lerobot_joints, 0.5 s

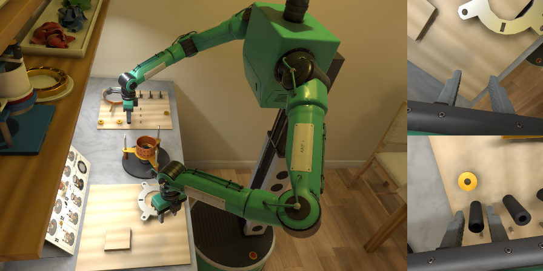R joints 46 34 -69 73 57 -74 36, 620 -265 49, 0 0 -100, 0 -100 0, 34. L joints 33 64 -61 107 61 -75 -20, 469 383 131, 0 0 -100, -87 -50 0, 42. Torso joints 901. Base. Camera 562 965 1015, -21 -73 -65, -98 15 14
{"right_j1.pos": 46.0, "right_j2.pos": 34.3, "right_j3.pos": -68.5, "right_j4.pos": 72.8, "right_j5.pos": 57.1, "right_j6.pos": -74.3, "right_j7.pos": 36.2, "right_grip.pos": 31, "left_j1.pos": 33.4, "left_j2.pos": 64.0, "left_j3.pos": -60.6, "left_j4.pos": 107.2, "left_j5.pos": 61.3, "left_j6.pos": -74.6, "left_j7.pos": -19.6, "left_grip.pos": 38, "t1.pos": 900.6, "forward.pos": 0.0, "left.pos": 0.0, "turn_left.pos": 0.0}

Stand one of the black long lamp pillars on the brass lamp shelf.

{"right_j1.pos": 45.5, "right_j2.pos": 33.6, "right_j3.pos": -68.6, "right_j4.pos": 71.2, "right_j5.pos": 56.8, "right_j6.pos": -73.1, "right_j7.pos": 35.5, "right_grip.pos": 31, "left_j1.pos": 33.4, "left_j2.pos": 64.0, "left_j3.pos": -60.6, "left_j4.pos": 107.2, "left_j5.pos": 61.3, "left_j6.pos": -74.6, "left_j7.pos": -19.6, "left_grip.pos": 38, "t1.pos": 900.6, "forward.pos": 0.0, "left.pos": 0.0, "turn_left.pos": 0.0}
